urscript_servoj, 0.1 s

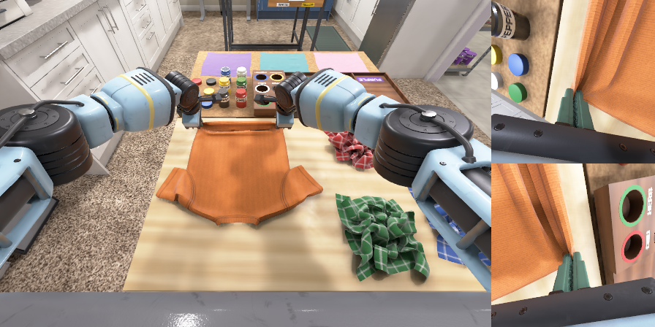R joints 110 5 -103 37 81 -54 -52, 755 -123 788, 42 0 -91, 91 0 42, 3. L joints 111 12 -103 43 80 -54 -53, 754 168 790, 42 0 -91, -91 0 -42, 3. Torso joints 380. Base. Head 0 53. Camera 198 0 1274, 61 0 -80, 0 -100 0
servoj([1.9264, 0.0911, -1.8017, 0.6379, 1.4081, -0.9455, -0.8995]) # right
rq_move(247) # right
servoj([1.9370, 0.2158, -1.7903, 0.7481, 1.3981, -0.9408, -0.9204]) # left
rq_move(247) # left
set_torso([0.380])
set_base([0.000, 0.000, 0.0000])
set_head([-0.0002, 0.9205])

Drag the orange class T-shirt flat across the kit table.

servoj([1.9370, 0.1258, -1.8404, 0.7243, 1.3285, -0.8728, -0.7900]) # right
rq_move(215) # right
servoj([1.9420, 0.2467, -1.8235, 0.8236, 1.3063, -0.8579, -0.8125]) # left
rq_move(215) # left
set_torso([0.378])
